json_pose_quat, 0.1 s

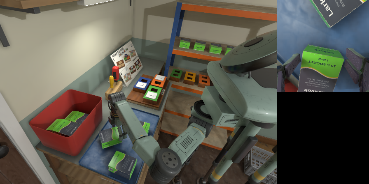R 666 -27 57, 0 0 -100, -58 81 1, 96. Base. Camera 588 548 788, -3 -80 -60, -100 -1 6
{"arm": {"position": [0.666, -0.027, 0.057], "rotation": [0.001, 0.306, -0.952, -0.002], "gripper": 0.096}, "base": [0.000, 0.000, 0.000]}

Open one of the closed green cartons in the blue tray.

{"arm": {"position": [0.666, -0.027, 0.036], "rotation": [0.000, 0.307, -0.952, -0.001]}}
